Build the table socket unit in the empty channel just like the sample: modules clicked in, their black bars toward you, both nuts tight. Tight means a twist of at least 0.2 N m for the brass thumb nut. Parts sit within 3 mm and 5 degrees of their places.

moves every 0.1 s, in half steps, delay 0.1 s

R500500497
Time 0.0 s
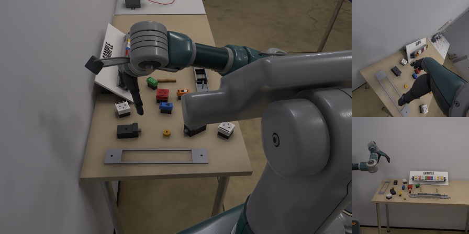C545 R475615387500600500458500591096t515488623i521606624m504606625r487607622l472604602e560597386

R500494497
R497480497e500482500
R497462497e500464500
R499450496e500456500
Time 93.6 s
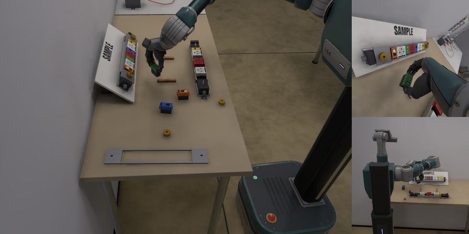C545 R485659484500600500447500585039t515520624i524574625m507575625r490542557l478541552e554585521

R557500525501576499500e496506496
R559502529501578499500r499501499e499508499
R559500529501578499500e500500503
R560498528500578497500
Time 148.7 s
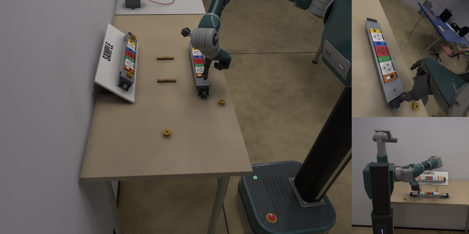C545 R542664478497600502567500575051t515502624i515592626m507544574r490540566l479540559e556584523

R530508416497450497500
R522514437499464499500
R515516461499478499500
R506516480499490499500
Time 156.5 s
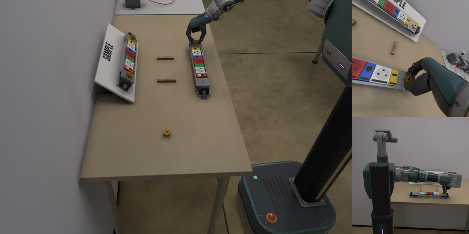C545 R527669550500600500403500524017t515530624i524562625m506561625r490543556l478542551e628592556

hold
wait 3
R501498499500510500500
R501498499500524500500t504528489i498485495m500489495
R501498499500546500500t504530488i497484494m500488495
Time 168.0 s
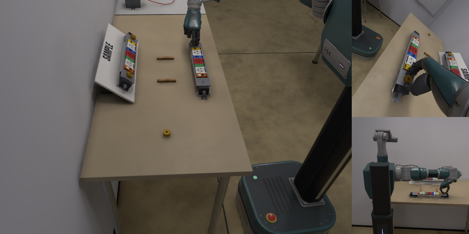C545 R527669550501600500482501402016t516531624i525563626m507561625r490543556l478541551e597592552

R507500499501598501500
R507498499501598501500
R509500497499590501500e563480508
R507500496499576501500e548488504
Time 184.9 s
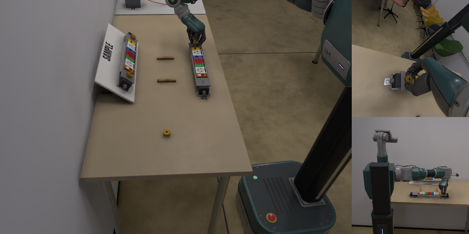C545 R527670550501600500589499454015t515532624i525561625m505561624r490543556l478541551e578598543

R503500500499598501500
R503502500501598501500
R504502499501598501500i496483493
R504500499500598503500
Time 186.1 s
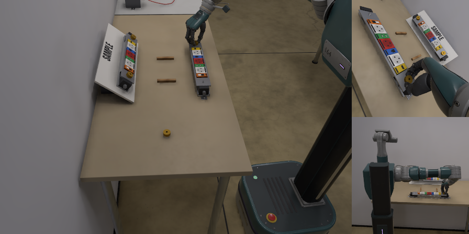C545 R527670550501600500413501450015t515531624i524562625m505561624r490543556l478541551e616582556

R503498497500532503500t503528489m501488495
R503498497501514501500
hold
hold
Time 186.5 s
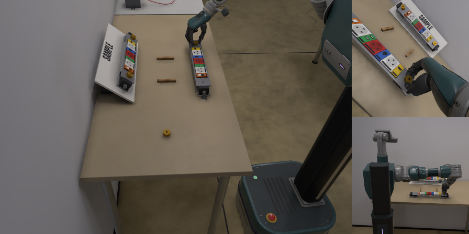C545 R527670550500600500405500470015t515531624i524562625m506561625r490543556l478541551e620579556

R501500499500498500500t502521492i497487495m500490496
R500500497500494500500t501507498i499495499m500497499
R501500499500492500500t500499500i500501500m500501500
R503500497500490500500t500499500i500501500
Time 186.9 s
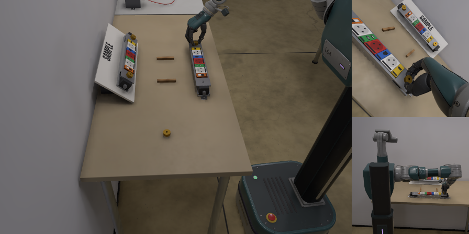C545 R527670550500600500406499467017t515530624i524562626m506562625r490543556l478541551e620579556

R503500497501484499500t499499500i500501500m500502500
R503498497501474499500t499498500i499502500m500502500
R503498497500450500500t500494500i499505499m500506500r500499501l500499501
R501496499500426500500t500492500i499508499m501509500r500497503l500499504
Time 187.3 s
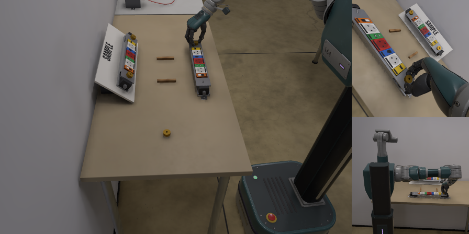C545 R528670550500600500412500452023t515528624i524566626m505566625r490543556l478541551e619581556

R500496497500406500500t500494501m501508500r500498506l500499503
R499496499500394500500i500503500m501503500l501499506
R499496499500390500500r500500503
R500498497500390500500r500500502l501499504
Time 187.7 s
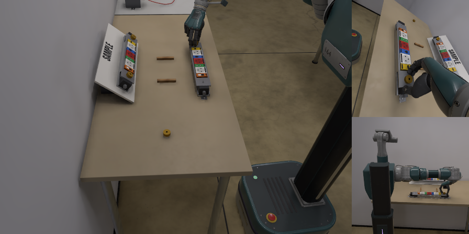C545 R527670550500600500465500406037t515521625i524573625m507573625r490540562l478540557e607589555

R500498497501388499500m500499500r500500502e399540461
R500498497501388499500r500500502
R500496497501388499500r500500502
R503498497501390499500r500500502
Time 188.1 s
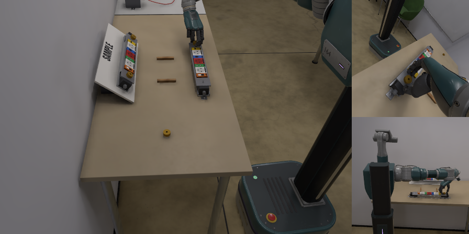C545 R527669550499600499545500411036t515521625i524572625m507572625r490540564l479539559e588597548

R503498497504390499500
R501498499504388499500
R501498499503388500500
R501500499503388500500
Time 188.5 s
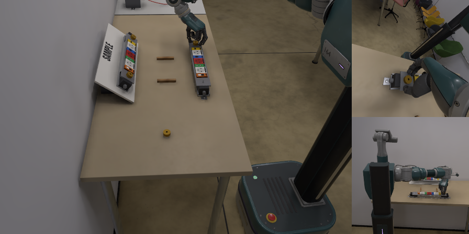C545 R527669550500600499596500473036t515521625i524572625m507572625r490540566l479539560e578598543

R501500499503388500500
R501500499501388499500
R501498499500390500500e531482520
R501498496500390500500
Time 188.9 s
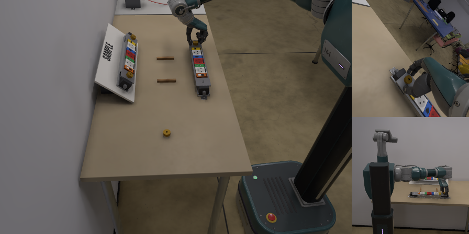C545 R527669550500600500584500554036t515521625i524572625m507572625r490540566l479539560e581596545

R503498497500390500500
R504500499500390500500
R504500499499390501500
R504498499499390501500
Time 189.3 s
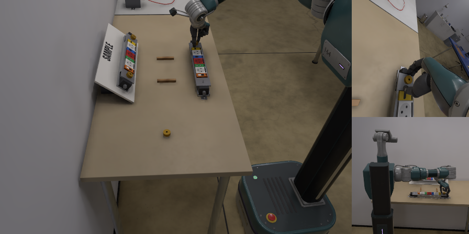C545 R527670550501600500518500598036t515521625i524572625m507572625r490540566l479539560e593592551

R504498499501390501500
R504500499500390503500
R504500499499390501500
R503498500499392501500e575482509
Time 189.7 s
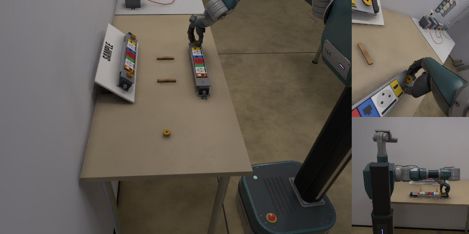C545 R527670550501600500440500580036t515521625i524572625m507572625r490540566l479539560e612587556

R503498500499402501500
R501498501499416501500
R500500503499440501500
R497500503499464504500
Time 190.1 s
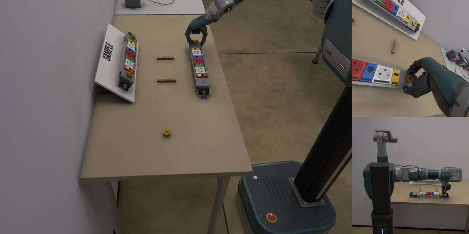C545 R528670549501600501403501523036t515521625i524572625m507572625r490540566l479539560e624583557

R499498501500482503500
hold
hold
R501500499
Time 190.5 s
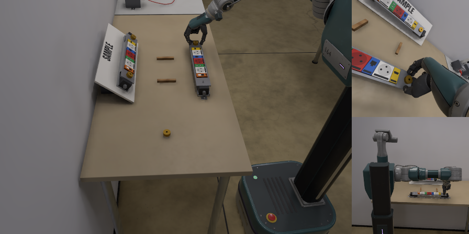C545 R527670550500600500401500511036t515521625i524572625m507572625r490540566l479539560e624582557

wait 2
R503498497500504500500t500507499i500496500m500495500
R503498497500506500500t500512499i500491500m500490500
R503498497500514500500t500513499i500489500m500488500
R503500497500524500500t500509500i500489500m500493500
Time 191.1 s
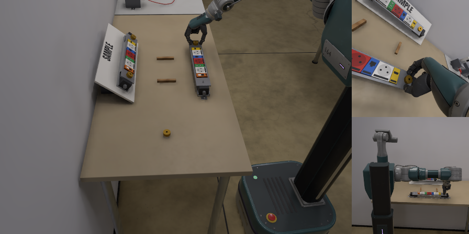C545 R527670550500600500401500514026t515527624i524568625m507567625r490540566l479539560e624582557

R503500497499544499500t501503499i499500500m499498499
R503502497499564499500t503515495i498496498m499492496r500501498l500500498
R503502497500582500500t504526489i498490495m499486493r500500497
R501500499501594501500t504528488i498486495m499485493r500500497l501500497
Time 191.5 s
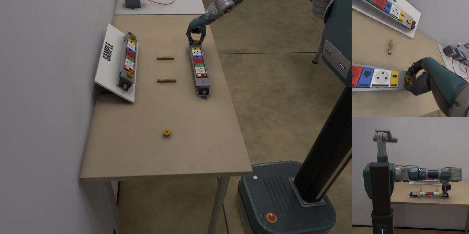C545 R527670550500600499410501543019t514531624i523564625m506564626r490540565l479539559e622584557

R501500499503598500500t503528488i498485495m499483493r500500497
R499498499501598499500r500500497l501501497
R500498500501598499500m500484493r500500497
R501498499501598499500t503529488r500500497l500500498
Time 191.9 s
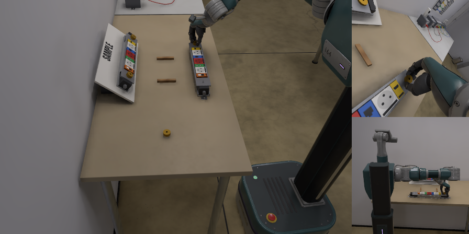C545 R527670550499600500460500592017t515532624i524563625m505563625r490540562l479539556e609588556

R501498499499600499500i498487496r500501497l500500498
R501498499499600499500
R503500500501598499500t503526490i498489497m499486494r500501498l500501498
R503500500501598499500t503529488i498488496m499485493
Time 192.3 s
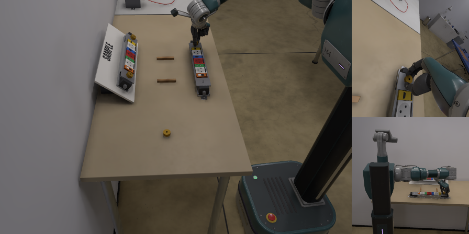C545 R527670550499600500532500595017t515531624i524562625m506563625r491541558l479540553e593593551

R503498500500598500500r499501499e447510473
R503500500500596500500r499501499l500501499
R501500499500596500500
R504500499500598500500
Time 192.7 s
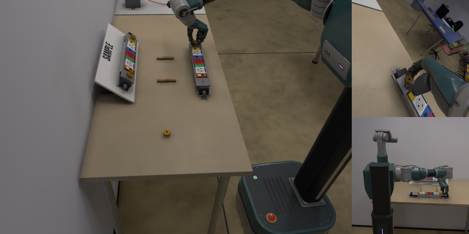C545 R527670550500600501587500550017t515531624i524562625m506563625r490542557l478541551e582596546

R504498499499598501500i498488495r500501499
R504498499499596501500
R503498497500596500500
R503498497500598500500
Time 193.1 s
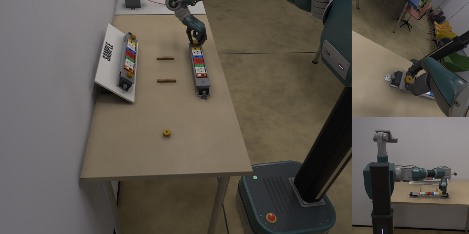C545 R527670550500600500598500479016t513531624i524562625m506563625r490542556l478541551e578599543

R503498497501598501500
R503498497500596503500
R503498497500598503500t510529488r500501500
R503498497500598503500
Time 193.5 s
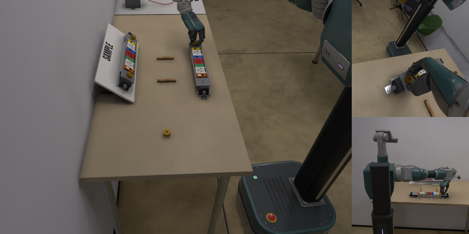C545 R528670550501600500559500419015t509532623i524561624m505563625r490543556l478541551e583600546

R503498497500598500500t513528489i497490497m500484493
R501498499500594500500
R500496497500572503500t515528489m500483492
R499496499500548503500t516528488
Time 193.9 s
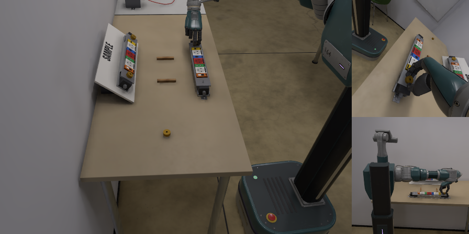C545 R528670550501600500492500400014t507533623i524560624m506564625r490543556l478541551e598595553

R501500499500496500500
R504500499t517529488i497488496
hold
hold
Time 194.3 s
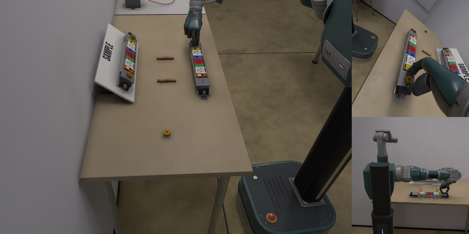C545 R527670550501600500482500402015t510532623i524562625m508562625r490543556l478541551e600593553

hold
R507500499500502500500t516530487i498487495
R506498500501506501500
R507500502501512501500
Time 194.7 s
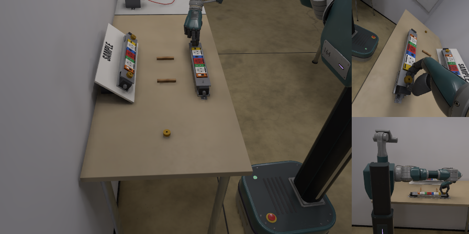C545 R527670550500600500482500402015t510532623i524562625m508562625r490543556l478541551e601593553

R508500500500516500500
R508500500501520499500
R508500500501522499500t518530487m497484492
R508500500501520499500
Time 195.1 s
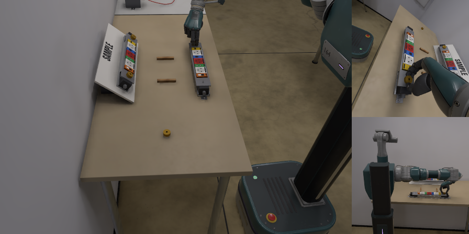C545 R527670550500600500472500404015t510532623i524561625m508563625r490543556l478541551e603591554

R503498497500498500500
Rt520530486i497487495
hold
Rt518530486i497485494m500487494
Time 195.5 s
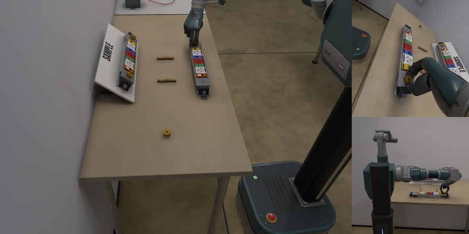C545 R527670550500600500469500405015t512532624i524562625m505561624r490543556l478541551e604591554

hold
Rt513525491i497488496m500490496
R509498497t506509498i498495499m500497499
R509496497t500499500i499500500m500502500
Rt500499500i500501500m500502500
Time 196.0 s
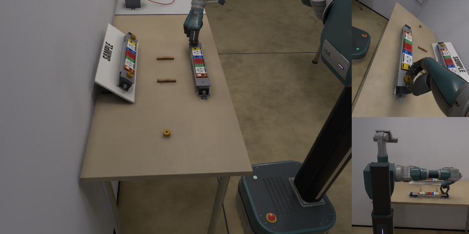C545 R527670550499600500469500405016t512531624i524563625m505560624r490543556l478541551e604591554

R506496497t501498500i500502500m500503500
R506494497t501498500i500502500m500502500
R506494497t502495500i500505500m500505500r500499501l500500501
R501488496500496500500t503489500i500510500m501512500r500498503l500500503
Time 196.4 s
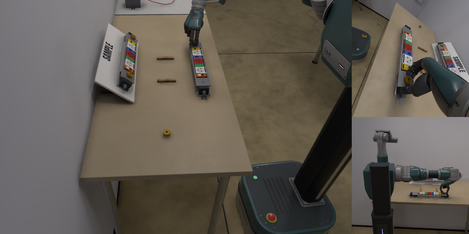C545 R527669550500600500469500405022t511528624i524566625m504564625r490543556l478541551e604591555

R500480492500492500500t503491500i500507500m502511500r500497505l500499503
R496478476500476500500t502495500m501505500r500499506l501498505
R492480457501460501500l500499503
R487488438500442500500m500499501r500500502l500500503
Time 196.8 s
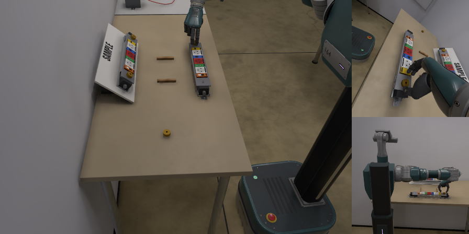C545 R527666546500600500481500402041t514519624i524574625m506575625r490541562l478540556e603591554

R487494423501428499500r500500502l500500502
R485496415500422500500r500500502
R485498412500420500500r500500502
R482500412500420500500r500500502l501500501
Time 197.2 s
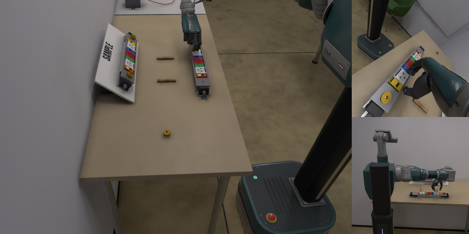C545 R523664530499600500534500406040t515519624i524574625m506574626r490541564l478540558e592597550

R480500413501420499500
R483500416501420499500
R485498418500420500500l500499501e429510446
R485498418500420500500e432502443
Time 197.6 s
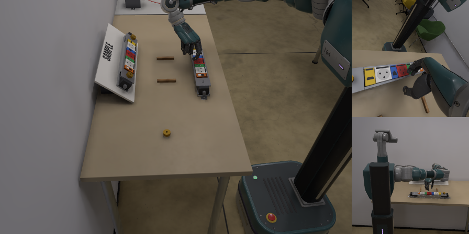C545 R519665512500600500582500442040t515519624i524574625m506574626r490541566l479540559e575603540

R486498416500420500500e433488442
R485498415500420500500e433466439
R483496416501420501500e433454434
R483496416501420501500e434448425
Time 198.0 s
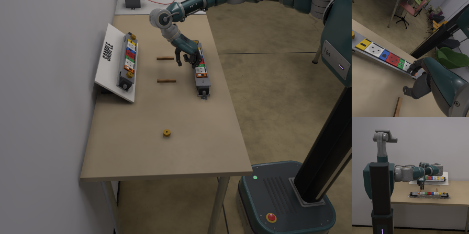C545 R515665494500600499600500499040t515519624i524574625m506574626r490541566l479539560e561600528

R486498416500420500500e442440422
R486496419500420500500e449452421
R485496420500420500500e462472423
R486498419500420500500
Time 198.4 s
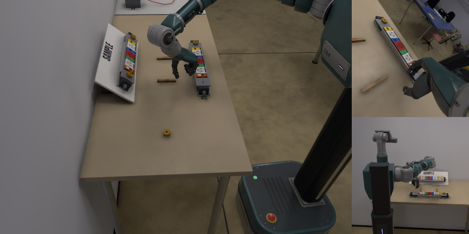C545 R511664477500600500583500556040t515519624i524574625m506574626r490541566l479539560e548588512

R486500416500420500500
R483502416500420500500
R482500418501422501500
R485500418500420503500
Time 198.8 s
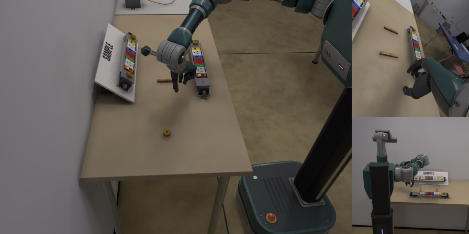C545 R506664460501600500536500593040t515519624i524574625m506574626r490541566l479539560e542586497

R486500416499420501500
R486498413500420500500
R485498415500420500500
R483498413499420501500
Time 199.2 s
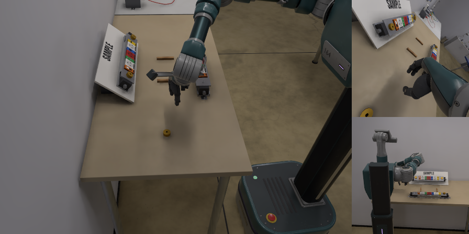C545 R502664441500600500477500597040t515519624i524574625m506574626r490541566l479539560e539583486

R483500413499420501500
R485502418499424501500
R484504426499430501500
R488510442499442501500
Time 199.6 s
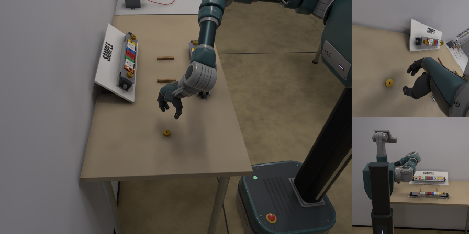C545 R498665423500600500427500568040t515519624i524574625m506574626r490541566l479539560e539581478

R491518456499458501500
R498524474500476500500
R500526489500490500500
R501518499
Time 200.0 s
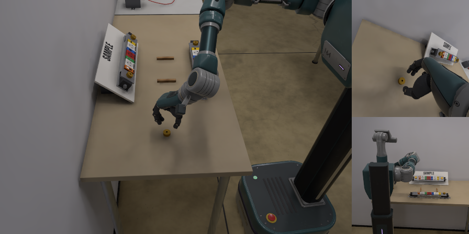C545 R497669415500600501411500546040t515519624i524574625m506574626r490541566l479539560e538582475

hold
hold
hold
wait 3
R499508499
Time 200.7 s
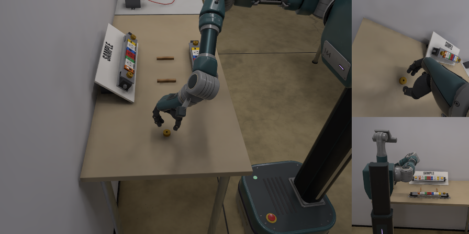C545 R496671415500600500411500546040t515519624i524574625m506574626r490541566l479539560e538583475

R497520500
R499532499500498500500
R500536500
R503530500
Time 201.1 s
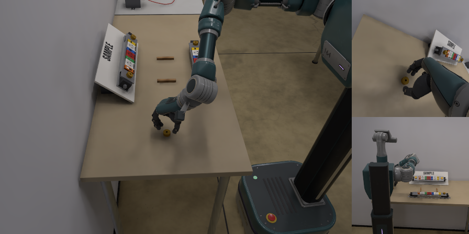C545 R496676415500600500411500545040t515519624i524574625m506574626r490541566l479539560e538586474

R504520499
R503508497
hold
hold
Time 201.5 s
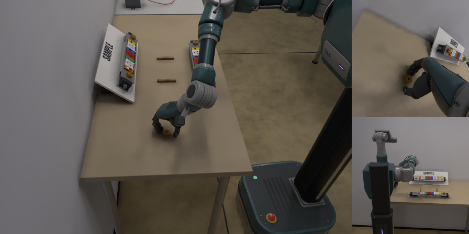C545 R496680415500600500411500545040t515519624i524574625m506574626r490541566l479539560e538589474

R500498497e501512507
Re501518510
R501500499
hold
